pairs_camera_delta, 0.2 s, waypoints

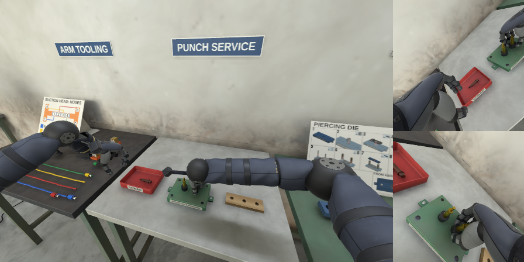R -6 247 612, 0 90 45, 4 -45 89, 19, tips 15 29 124, 21 64 125, 4 64 125, -13 59 122, -28 60 109. L -310 141 560, 0 89 46, -43 41 -80, 40, tips 15 -19 124, 24 -74 125, 6 -75 126, -10 -40 66, -21 -39 60. Base. Camera 546, 0 -89 -46

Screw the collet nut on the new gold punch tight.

R: position x=+1 y=-2 z=+2 rotation rx=+0.0 ry=+26.0 rz=+12.8 grip=-15 thumb thumb_x=+2 thumb_y=+14 thumb_z=-4 index index_x=-1 index_y=-9 index_z=-2 middle middle_x=+0 middle_y=-5 middle_z=-1 ring ring_x=+0 ring_y=+1 ring_z=+0 little little_x=+0 little_y=+0 little_z=+0 | L: position x=+0 y=+0 z=+0 grip=-1 thumb thumb_x=+0 thumb_y=+0 thumb_z=+0 index index_x=+0 index_y=+0 index_z=+0 middle middle_x=+0 middle_y=+0 middle_z=+0 ring ring_x=+0 ring_y=-1 ring_z=-1 little little_x=+0 little_y=+0 little_z=+0 | base forward=+0 left=+0 turn_left=+0.0
